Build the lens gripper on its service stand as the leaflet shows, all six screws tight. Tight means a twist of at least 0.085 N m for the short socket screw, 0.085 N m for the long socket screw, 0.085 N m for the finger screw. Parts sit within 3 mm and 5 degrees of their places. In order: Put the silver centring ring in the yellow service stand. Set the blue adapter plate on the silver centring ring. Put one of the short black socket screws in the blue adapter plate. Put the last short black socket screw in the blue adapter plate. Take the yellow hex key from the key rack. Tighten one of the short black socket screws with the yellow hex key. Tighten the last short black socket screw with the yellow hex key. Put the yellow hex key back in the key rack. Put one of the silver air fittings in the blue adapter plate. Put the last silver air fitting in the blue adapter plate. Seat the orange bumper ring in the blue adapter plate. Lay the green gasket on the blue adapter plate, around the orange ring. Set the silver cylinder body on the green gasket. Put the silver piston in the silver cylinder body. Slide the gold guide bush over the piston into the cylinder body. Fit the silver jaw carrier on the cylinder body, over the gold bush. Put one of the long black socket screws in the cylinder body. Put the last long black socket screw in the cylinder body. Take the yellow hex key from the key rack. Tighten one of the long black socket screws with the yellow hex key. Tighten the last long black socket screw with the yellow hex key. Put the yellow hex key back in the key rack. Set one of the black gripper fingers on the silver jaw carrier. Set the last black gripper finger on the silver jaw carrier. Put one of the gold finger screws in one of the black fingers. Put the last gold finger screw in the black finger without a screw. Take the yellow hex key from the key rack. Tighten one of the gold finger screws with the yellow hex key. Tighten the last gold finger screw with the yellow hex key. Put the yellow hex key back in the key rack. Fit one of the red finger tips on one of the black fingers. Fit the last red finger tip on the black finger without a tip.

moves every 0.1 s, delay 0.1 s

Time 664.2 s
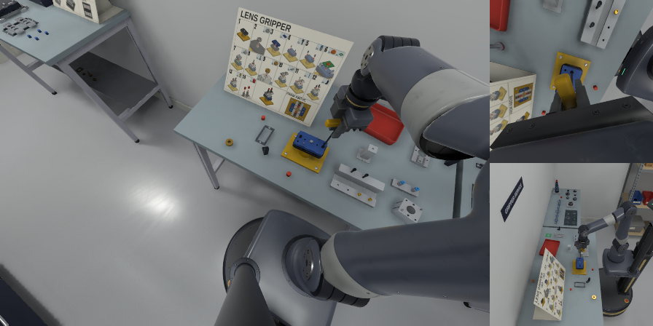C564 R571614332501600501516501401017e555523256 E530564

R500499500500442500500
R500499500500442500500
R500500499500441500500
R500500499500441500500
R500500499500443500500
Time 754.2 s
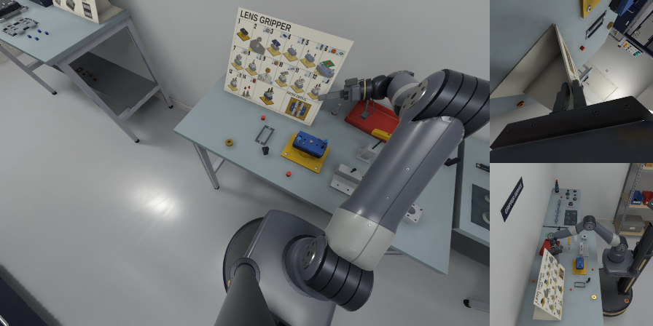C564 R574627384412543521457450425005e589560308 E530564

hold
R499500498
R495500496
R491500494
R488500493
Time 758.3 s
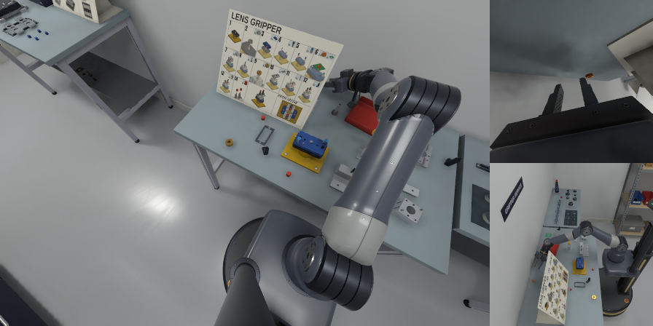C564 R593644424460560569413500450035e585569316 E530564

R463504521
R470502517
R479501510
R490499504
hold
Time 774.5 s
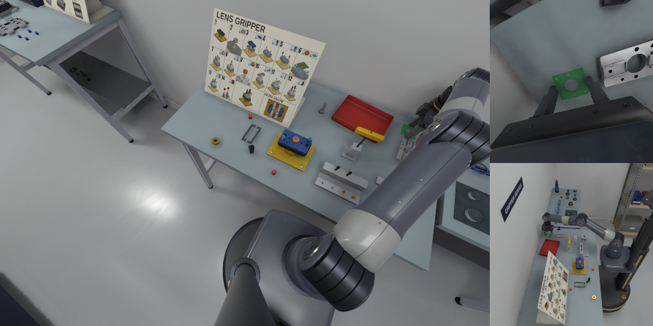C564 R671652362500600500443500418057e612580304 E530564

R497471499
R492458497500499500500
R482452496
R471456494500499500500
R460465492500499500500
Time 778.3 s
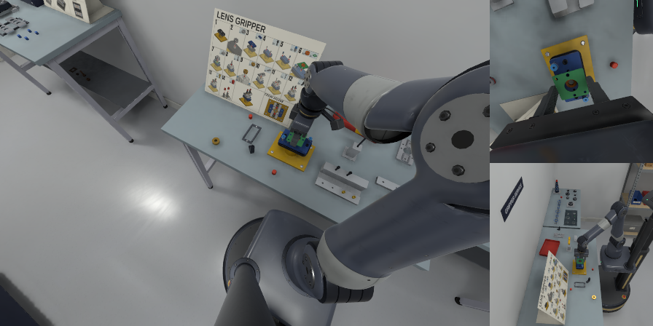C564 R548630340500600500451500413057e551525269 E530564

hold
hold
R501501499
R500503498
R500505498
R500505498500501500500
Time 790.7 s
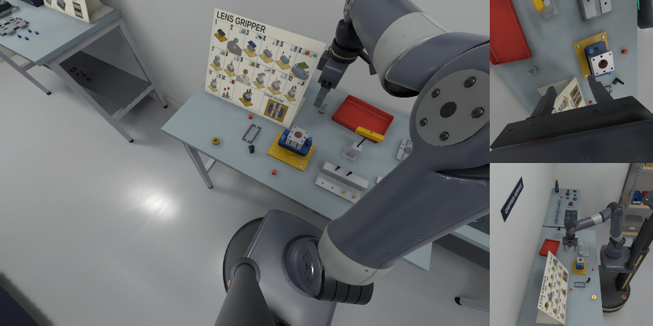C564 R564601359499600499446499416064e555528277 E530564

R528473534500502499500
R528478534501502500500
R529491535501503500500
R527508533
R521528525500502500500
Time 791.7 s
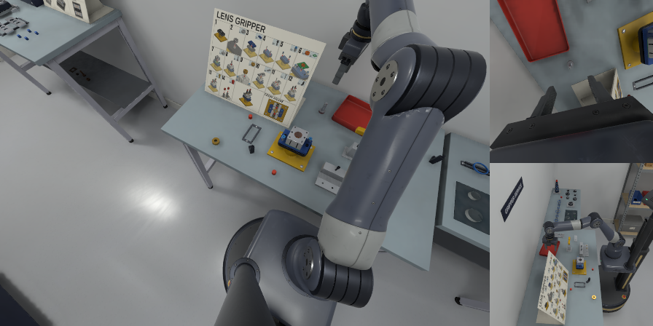C564 R586611388500600499438499422064e566548306 E530564

R501546499
R500537498500501500500
R500522498500501500500
R500509499
hold
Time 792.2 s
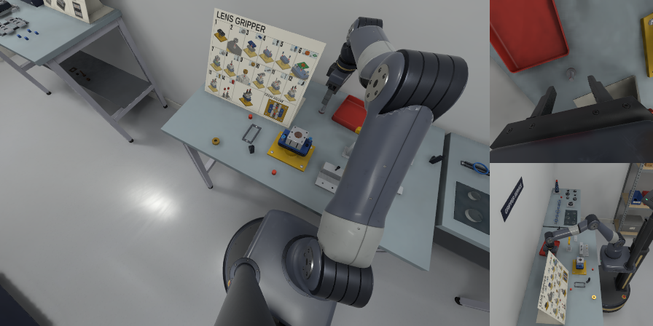C564 R587634388500600499435499424064e567552310 E530564

hold
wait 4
R500498498
hold
hold
hold
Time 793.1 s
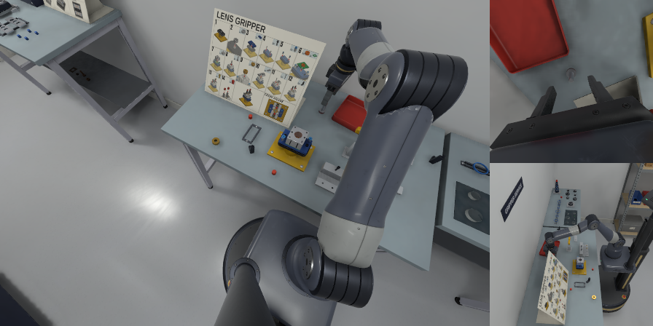C564 R587634388500600500435500424064e567552310 E530564

R501510498500500500461
R501521498
R501522498
R500515499
R500507499
hold
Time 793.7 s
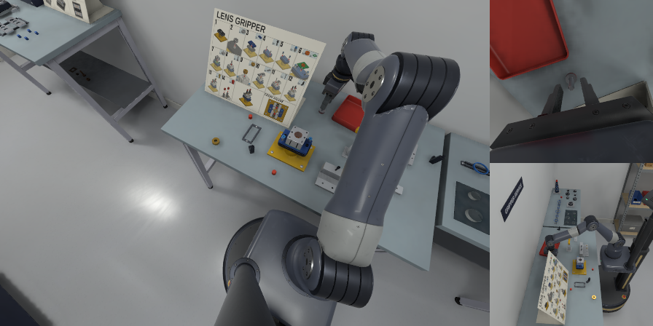C564 R587642388500600499435499424032e568554312 E530564

hold
R500499499500500500493
hold
R500499499500500500493
R500499498501500500493
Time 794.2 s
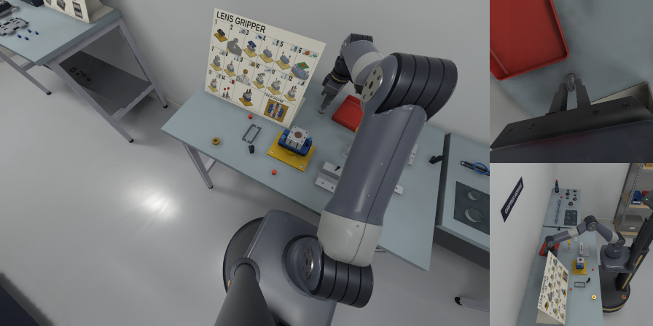C564 R587643388500600499435499424018e568555312 E530564

hold
R500499498500500500496
hold
R500499499500500500496
R500497499
R501489499
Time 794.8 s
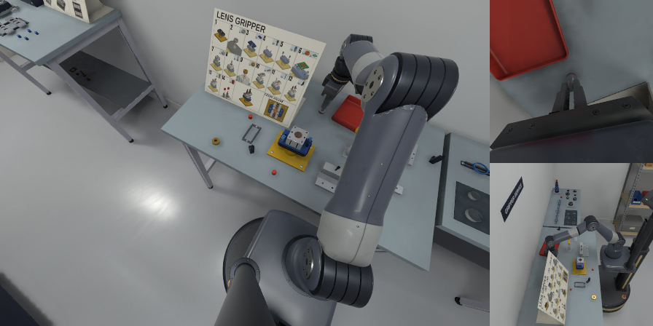C564 R587643388500600500435500424011e568554312 E530564

R501478499
R500464499500498500500
R500453499500496500500
R500448499500496500500
R499447498500496500500
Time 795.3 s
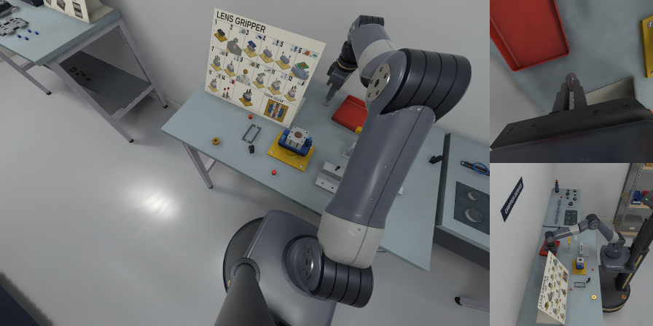C564 R587629388500600500437500422011e567551308 E530564

R498447496500495500500
R496447494500495500500
R494449491500495500500
R491451487500495500500
R485457480500495500500
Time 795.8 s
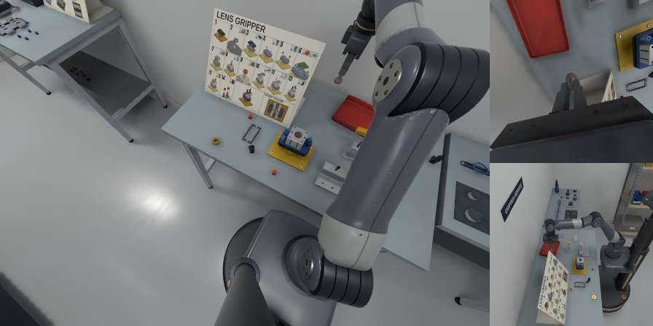C564 R585600385500600500445500417011e565546304 E530564

R479466473499496500500
R473484465499496500500
R470503460500495500500
R470514460500495501500
R471517460500495501500
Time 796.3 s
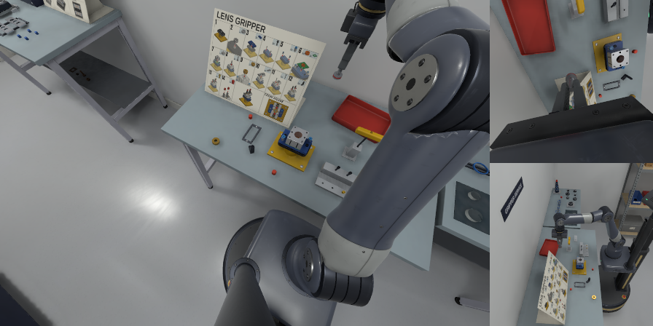C564 R573588370501600500452500412011e559533288 E530564

R470519461500495500500
R470519461500495500500
R471520462499496500500
R473522463499496501500
R477526469500496501500
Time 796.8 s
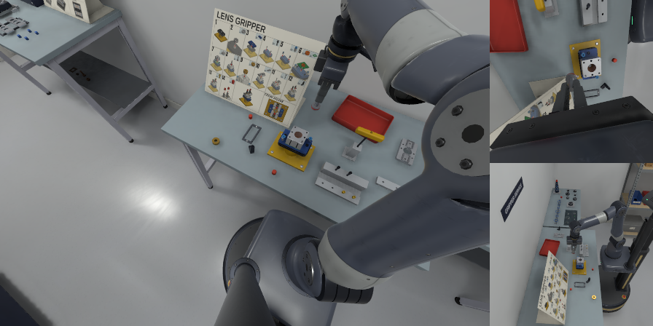C564 R556599350501600499461500408011e553525267 E530564

R482528475500496500500
R490521486
R497513495
R500508500
R501504500
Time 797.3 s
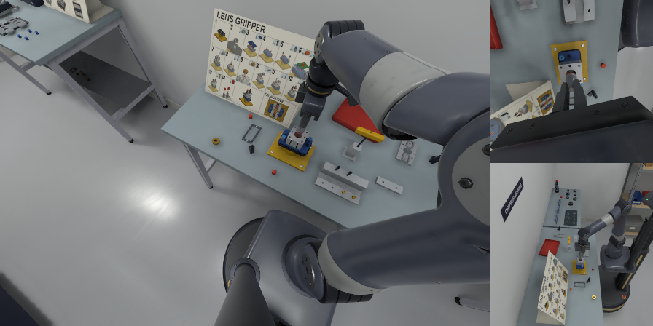C564 R548612339501600499465500406011e551523261 E530564

R501501499
hold
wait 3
R501499500
R501500500
R501500500
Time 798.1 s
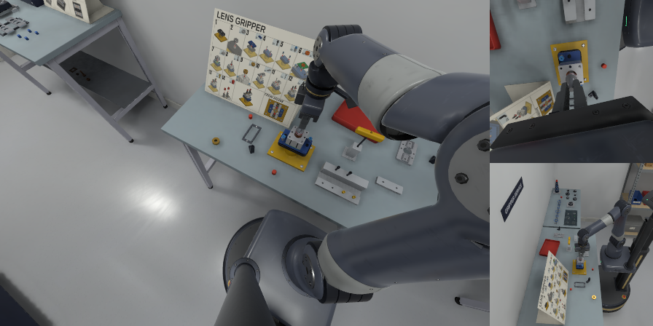C564 R548613340501600499465499406011e551524262 E530564

hold
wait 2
R501501499
R500503499
R500504499
R500505499
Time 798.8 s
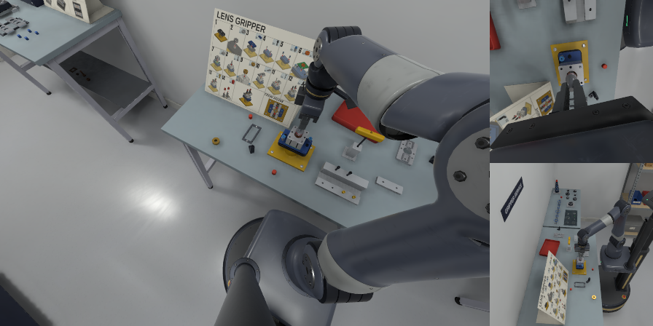C564 R548614340501600499465499406011e551524262 E530564

R501505499
R501505499
R501505499
R500505499
R500505499
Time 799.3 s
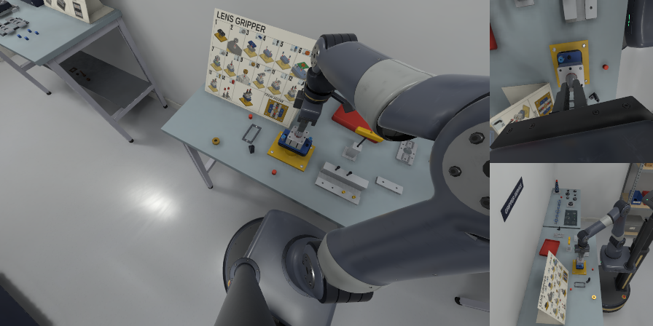C564 R548617339501600499465499406011e551524263 E530564

R500505499
R500505499
R500505499
R501505499
R501505499
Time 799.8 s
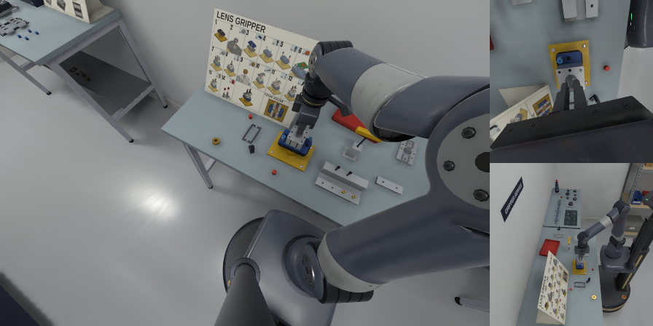C564 R548620339501600499465499406011e551524265 E530564

R500505499
R500505499
R501504499
hold
hold
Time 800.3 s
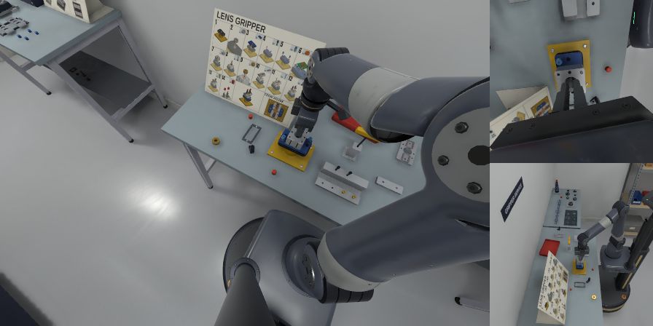C564 R548623339501600499465500406011e551525266 E530564

R501500499500500500510
R501500499500500500508
hold
R500499500
hold
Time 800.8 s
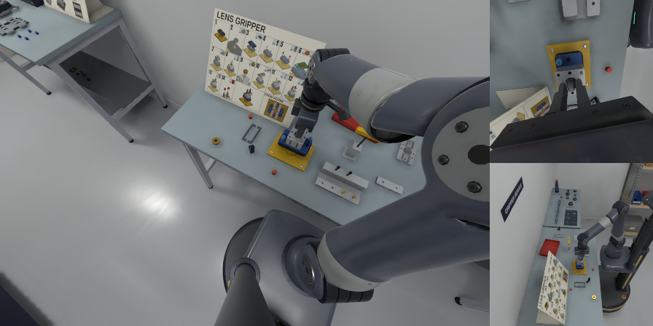C564 R548623339500600499465500406019e551525266 E530564

hold
hold
R501490499500500500525
R498480500
R483477502500501500500
R466481504500503500500
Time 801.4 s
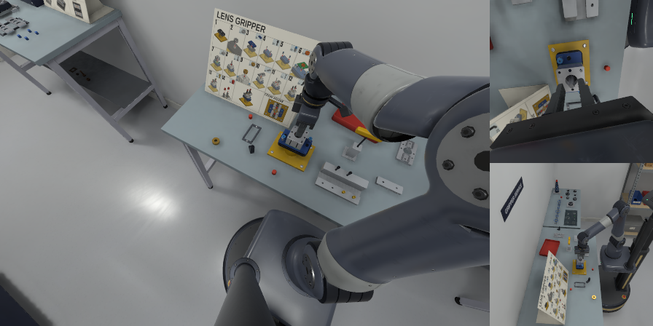C564 R548619339501600499465499406032e551524264 E530564

R455494505500503500500
R449508506500503501500
R448517506500503501500
R448520506500504501500
R449520506501504501500
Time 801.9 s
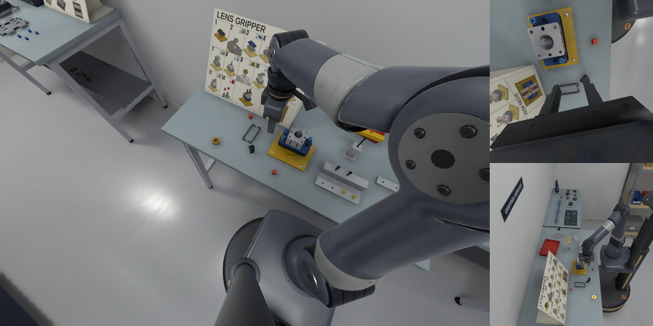C564 R524618343501600499460499408044e545526269 E530564

R449520506501503501500
R448520506500503501500
R448520506500504501500
R449521506501504501500
R451523505501503501500
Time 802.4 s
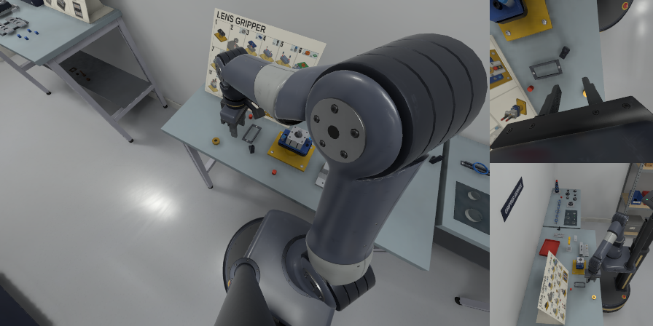C564 R495629346500600499454499411044e531532281 E530564

R458528505500503501500
R467530504
R483522502500501501500
R496511500
R500504499
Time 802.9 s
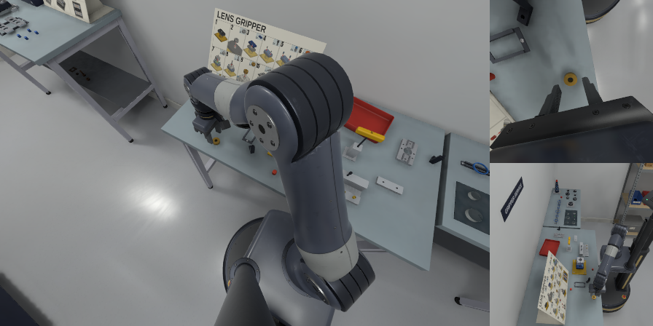C564 R476643349500600499450499413044e519542290 E530564

R501501499
hold
hold
R502508500
R503515501
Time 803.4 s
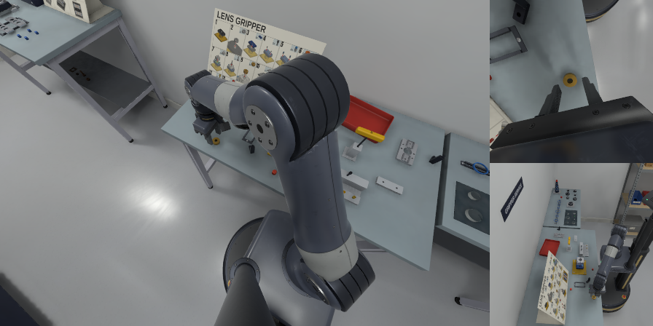C564 R476644349499600499450499413044e518542290 E530564

R502516501
R501512500
R501506499
R501501499
hold
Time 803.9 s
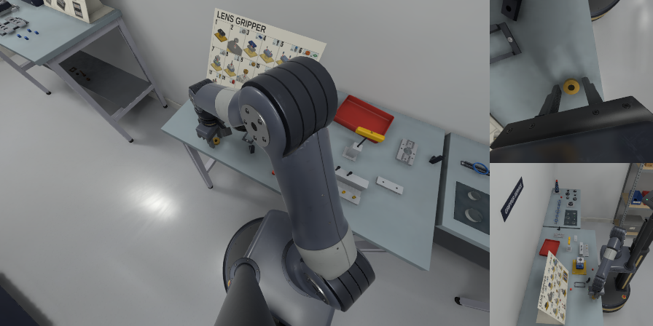C564 R476651349500600499450499413044e517545293 E530564

hold
R501499499501500500493
hold
hold
R500500500500500500493
hold
